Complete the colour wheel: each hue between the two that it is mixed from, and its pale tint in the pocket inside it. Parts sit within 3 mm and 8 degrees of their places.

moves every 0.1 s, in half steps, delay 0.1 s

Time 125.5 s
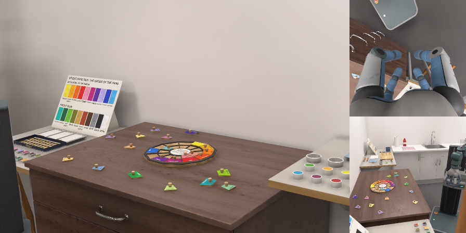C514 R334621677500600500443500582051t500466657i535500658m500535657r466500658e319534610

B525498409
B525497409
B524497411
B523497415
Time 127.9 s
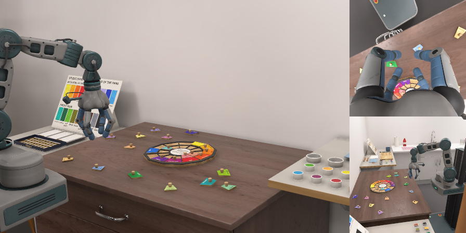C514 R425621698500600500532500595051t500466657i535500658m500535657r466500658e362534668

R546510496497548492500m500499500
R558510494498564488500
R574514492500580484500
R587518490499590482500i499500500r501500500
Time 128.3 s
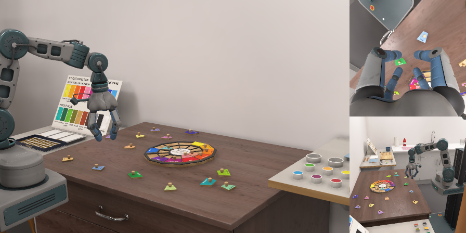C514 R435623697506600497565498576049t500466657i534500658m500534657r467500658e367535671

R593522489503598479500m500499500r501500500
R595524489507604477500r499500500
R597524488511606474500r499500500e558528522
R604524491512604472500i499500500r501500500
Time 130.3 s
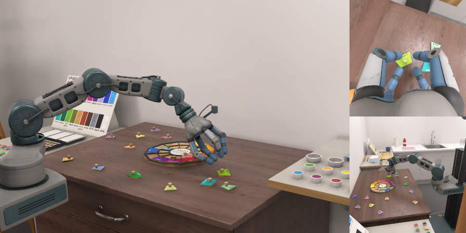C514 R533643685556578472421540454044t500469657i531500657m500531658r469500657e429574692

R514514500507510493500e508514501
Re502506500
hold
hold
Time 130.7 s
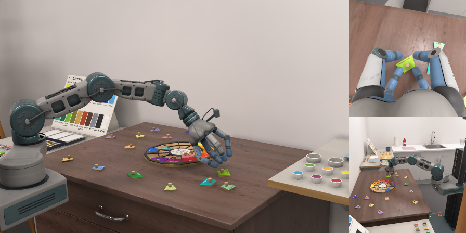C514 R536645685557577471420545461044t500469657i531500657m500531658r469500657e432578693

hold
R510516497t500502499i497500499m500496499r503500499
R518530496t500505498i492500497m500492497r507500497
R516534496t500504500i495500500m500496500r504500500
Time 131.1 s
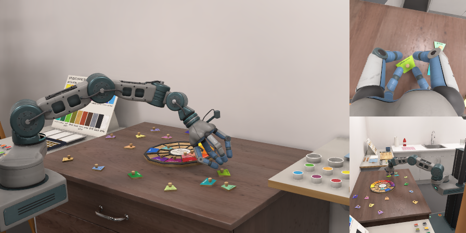C514 R537647685557577471420545461041t500470657i530500657m500530657r470500657e432579693

R508524499500498498500m500497501r502500501
R498514500t500502502i499500502m500498502r501500502
R496508503t500509501i493500501m500492501r508500501
R496506503t500512500i489500500m500489500r511500500
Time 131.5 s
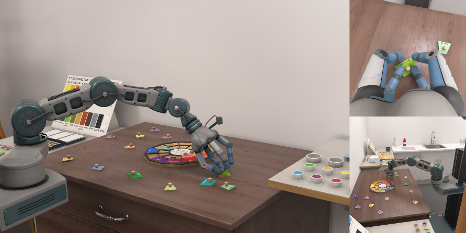C514 R538652685558576471420546460032t500474658i526500658m500525658r474500657e434582692

Rt500506500i494500500m500494500
Rt500505500i494500500m500502500r499500500
Rt500502499i497500498m500495497r504500498
Rt500505497i493500496m500490495r509500495
R500500500t500507495i489500493m500484493r514500493
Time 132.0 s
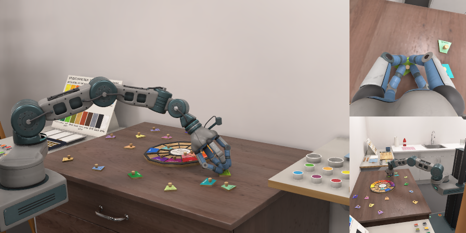C514 R538652685558576471420546460017t500484658i516500657m500520658r480500658e434582693

R498490500m500485493
R497478505
R492464517500494500500i496500498
R487456534500486500500t500502499
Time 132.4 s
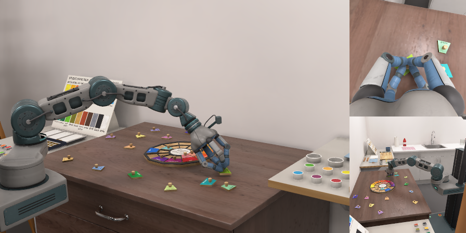C514 R537651685558576471420546460010t500489654i510500653m500517657r481500657e433581693

R477460554500476500500
R469472569500468500500
R466484590500460500500
R462490602500454500500
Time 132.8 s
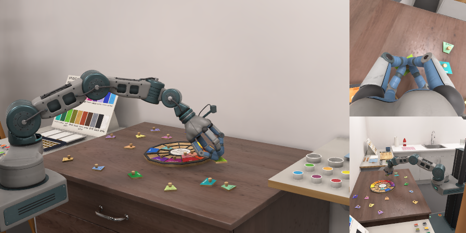C514 R533643696562576481428546448010t500489654i510500653m500517657r481500657e426575693

R454496616500450502500
R451498622500446502500
R451500624500444500500e467496507
R453498624502444500500e475502506
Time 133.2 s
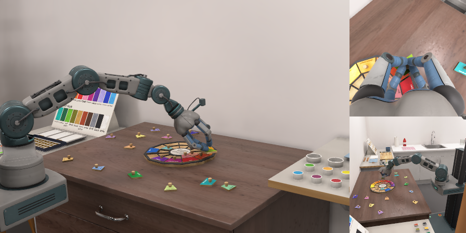C514 R524642720564577503450545426010t500489654i510500653m500517657r481500657e417571695

R453500624502446502500
R457500623502446502500
R462504616500448500500
R464504606500452500500
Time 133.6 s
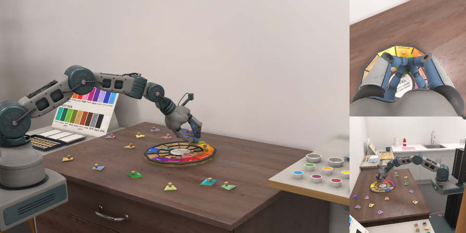C514 R514642747558577528482545413009t500489654i510500653m500517657r481500657e414572697

R470504587502460500500
R478506570502468500500
R485508549502476500500
R490510532502484502500e513518504
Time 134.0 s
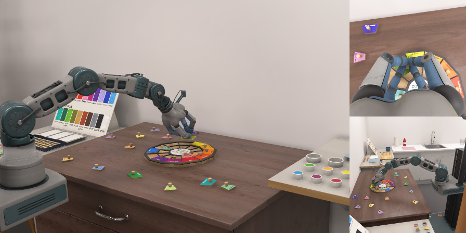C514 R507643766548577543508545411009t500489654i510500653m500517657r481500657e417574701

R496508515
hold
hold
hold
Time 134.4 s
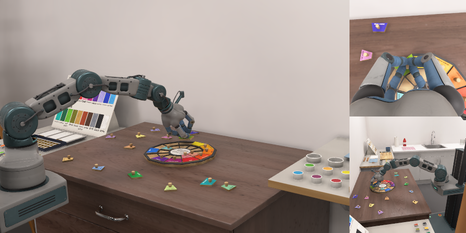C514 R505644771544577547514546412009t500489654i510500653m500517657r481500657e418576702

hold
hold
R500500500
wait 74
R500502500500502502500
R500504498503506504500
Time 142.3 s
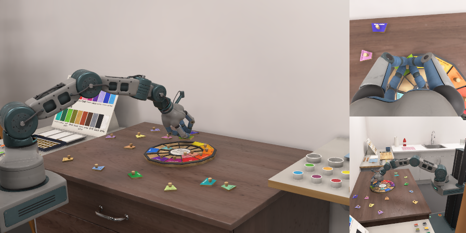C514 R505644770544576547514546412009t500489654i510500653m500517657r481500657e418576702

R499506496505508505500
R499506496507510505500
R499504496507508505500
R500504498
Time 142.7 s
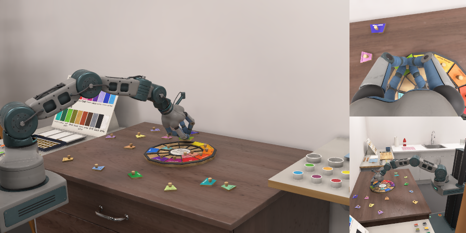C514 R505645770544576547508549413009t500489654i510500653m500517657r481500657e418576702

R500508500502502502500
R500514500
R500516500
R500514500
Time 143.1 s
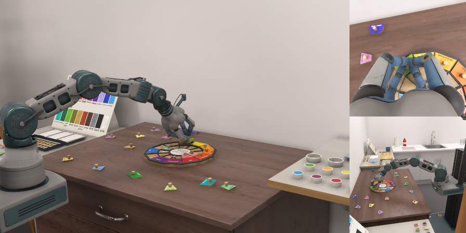C514 R505647770544576548505551414009t500489654i510500653m500517657r481500657e419577702

R500512500
R500510502
R500508500t500498501i501500500m500492496r508500496
R500506500t500491503i509500503m500502499r499500499
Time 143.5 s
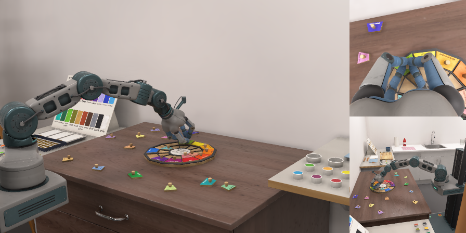C514 R505650770544576548505551414009t500489654i510500653m500517657r481500657e419578702

Rt500486503i515500504m500508500r493500501
R498504498m500509500r493500501
R498502498i509500502m500509502r492500502
R500500500m500509502
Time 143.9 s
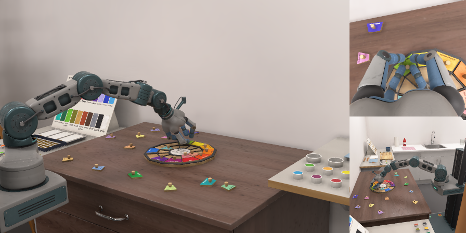C514 R505650770544576548506551414025t500476657i522500657m500520656r478500657e419578702

R500498500m500509502r495500501
R500494500m500509502
R500484500m500508503
R502472498t500499500i501500500m500507502r499500500
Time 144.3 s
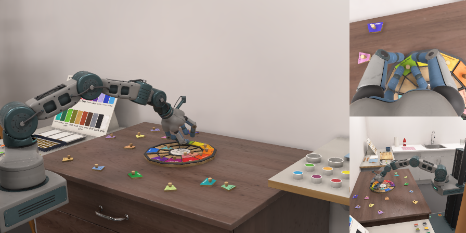C514 R505649770544576548506551414033t500474657i526500658m500526656r473500658e419577702

R504468485496500503500m500501501r501500500
R507472467495500505500t500498500i502500500m500498499r500500499
R516478443493498505500m500497499r500500499
R525484422489498508500t500498500i502500500r499500500e522486469
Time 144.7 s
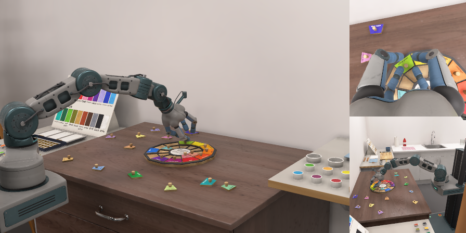C514 R506643767543578546505549413039t500473657i527500658m500531658r472500658e419574700

R530490401485498510500m500499500e527488462
R532494386484496512500t500498500i502500500m500501500r498500501e536486457
R535496374482496515500r498500500e544488453
R540496369482496515500t500498500i502500500m500502500r497500500
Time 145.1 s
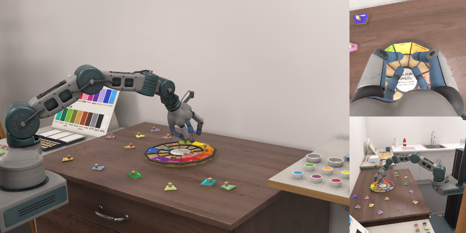C514 R511641747537584539504541409039t500471657i529500658m500529658r471500657e424571692

R540496369482496515500t500498500i502500500r498500500
R538496367482494515500t500498500i502500500m500502500r498500500
R536496370482494515500i502500500
R536498370482496515500t500498500i502500500m500502500r498500500e558508453
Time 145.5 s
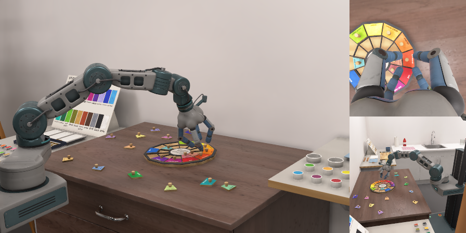C514 R519640719527592529503529404044t500469657i531500658m500531658r469500658e434569682

R536498372482496517500m500502500e556514452
R534498372482496517500t500498500i502500500m500502500r498500500e560516451
R536500370482496515500m500502500
R538500371482496515500t500499500
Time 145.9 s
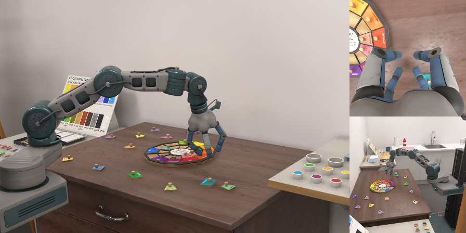C514 R526640692516597517504517401048t500467657i533500658m500533658r467500658e446571672

R537500378484496514500r499500500
R534502386486496514500
R527510405488496512500e549548463
R522518426489498508500e539564478
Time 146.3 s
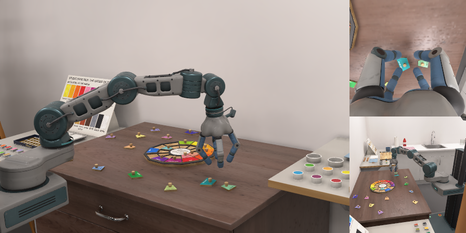C514 R533640666505600506506506400050t500466657i534500658m500535658r466500658e459575662

R515528451493498505500e526572486
R510530470495500505500
R506520485496500503500
hold
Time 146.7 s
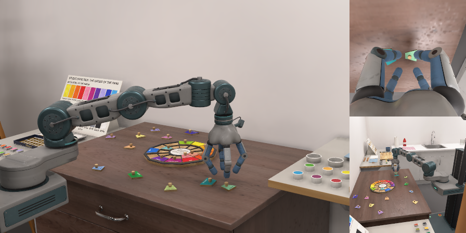C514 R537645654500600501507501400050t500466657i534500658m500535658r465500658e465587657

hold
hold
R500502500
R500512500
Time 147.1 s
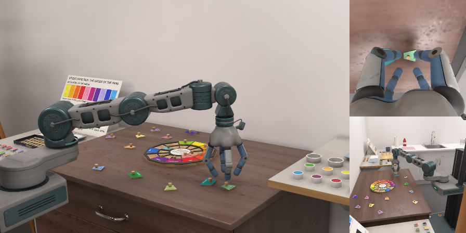C514 R537646653500600500507500400050t500466657i534500658m500535658r465500658e466590657

R500530500
R502540500t500512500i487500500m500487500r512500500
R502536500
R500524500t500512500i487500500m500487500r513500500
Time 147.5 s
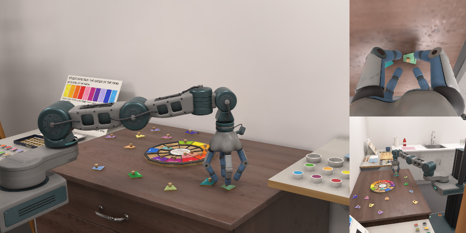C514 R537651653500600500507500400046t500468658i532500658m500532658r467500658e466596657

R500512500t500513500i487500500m500487500r513500500
R500504500t500509500i491500500
R500504498t500504498i493500497m500493497r506500497
Rt500507496i487500494m500487494r512500494
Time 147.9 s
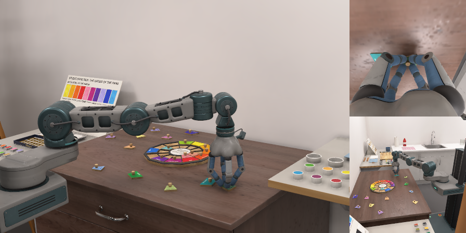C514 R537654653500600500507500400013t500485658i516500658m500516658r483500658e466599657

R500502500t500510494i484500491m500484491r516500491
R500494500t500510496i486500493m500486493r514500493
R500482500
R497468508500494500500
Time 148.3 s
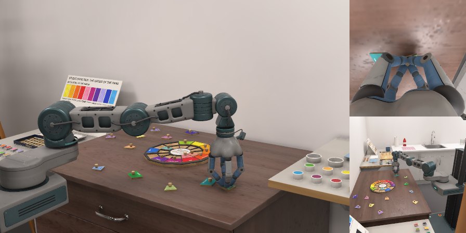C514 R537654653500600500507500400007t500487656i512500656m500513656r486500656e466599657

R491456521500480500500i486500493m500486493
R484456541500462500500
R476466560500448500500
R467480581500436500500
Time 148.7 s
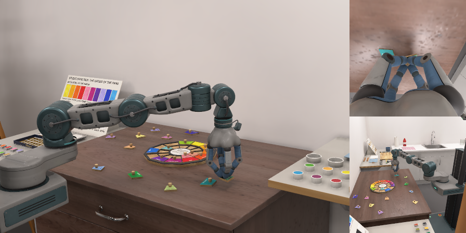C514 R536646657500600500521500402007t500487657i512500657m500513657r486500656e465591660

R459490597500428500500
R454496605500424502500
R453500612500424502500
R452500616500424502500
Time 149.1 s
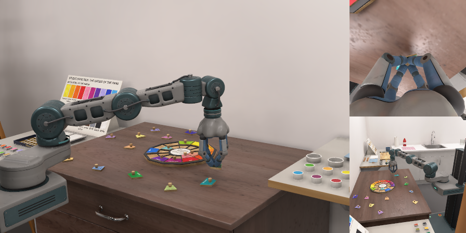C514 R528644676501600500566499425007t500487657i512500657m500513657r486500656e458588669

R450500620500424500500
R450500620500424500500
R454500620500426502500
R456498619500426502500
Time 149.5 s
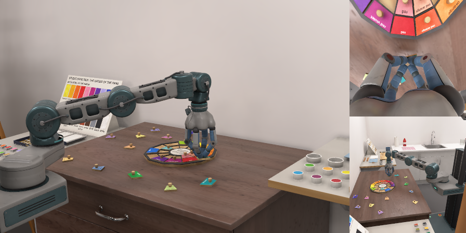C514 R517644701501600500596499471007t500487657i512500657m500513657r486500656e451589681

R453500622500424502500
R451502622502424502500
R452500620502424502500
R455500611500424500500e507496550
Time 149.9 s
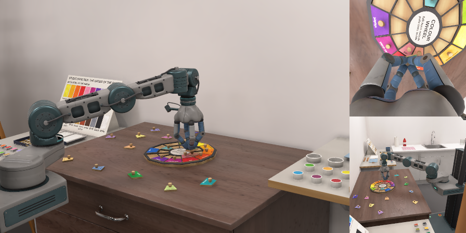C514 R507644727500600500597500525007t500487657i512500657m500513657r486500656e449588693

R454502603500424500500
R460504590502428500500
R466504577502434502500
R476508558502448502500
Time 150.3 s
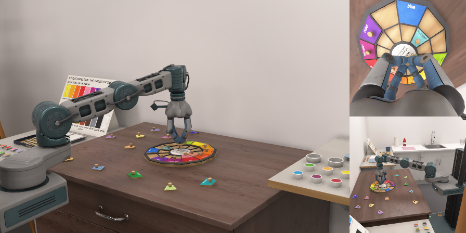C514 R498644748500600499569500572007t500487657i512500657m500513657r486500656e450588703

R485514538502464500500
R491512523502480500500i486499493r513499494
R497506510500492500500i486499493r513499494
R500500502i486499492r513499493
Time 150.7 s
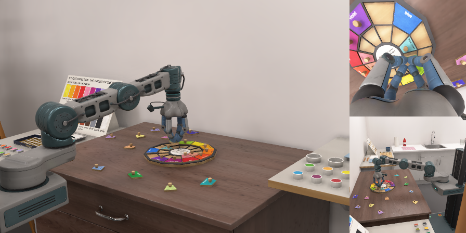C514 R494646758500600500546500589007t500487657i512500657m500513657r486500656e450590707

Ri486499492m499486492r513499493
hold
R500502500i486499492m499486492r513499493
R500510500i486499492r513499493
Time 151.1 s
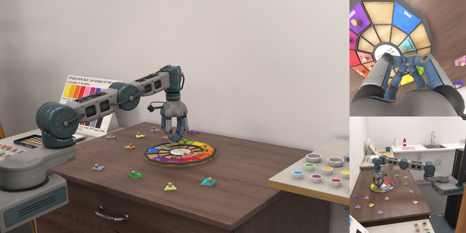C514 R494646758500600500545500589007t500487657i512500657m500513657r486500657e450590707

R500518500i486499492r513499493
R498520502i486499492r513499493
R498516502i486499492m499486493r513499494
R498514500i486499492m499486493r513499494
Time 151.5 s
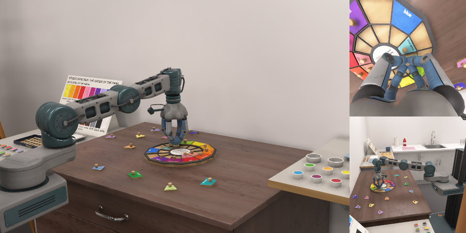C514 R494649758500600500545500589007t500487657i512500657m500513657r486500657e450593707

R500510500t500507497i489499494m499489495r510499495
R500508500t500502499i496500498m500496498r503500498
Rt500499500i501500500m500501500r499500500
R500500500t500497500i503500500m500503500r497500500
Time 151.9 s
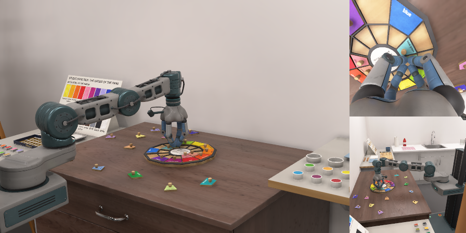C514 R494652758500600500545500589008t500487657i513500657m500513657r486500657e450595707

R500496500t500495500i505500500m500505500r495500500
R500482500t500490500i512500500m500511500r490500500
R497468496t500494500i507500500m500507500r494500500
R492468485t500493500i508500500m500508500r493500500
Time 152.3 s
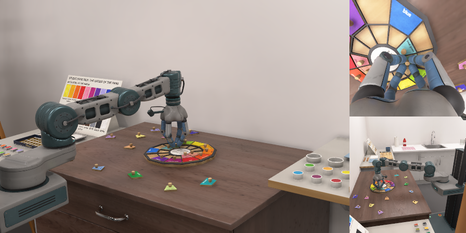C514 R494650758500600500545500589019t500481657i518500657m500519657r480500657e450594707

R484476470500498500500t500494500i506500500m500506500r495500500
R472484447500496500500r495500500
R461490427500496500500t500495500i505500500m500505500r495500500
R451494412498496502500
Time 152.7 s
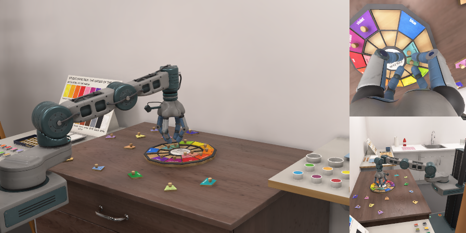C514 R491645752501600500544499590036t500472657i527500657m500527657r473500657e447589705

R446496405498496502500i503500500m500503500r497500500e437490456
R445500399498496502500t500498500i503500500m500503500r497500500e426492448
R440500393498494502500e421494440
R451500410
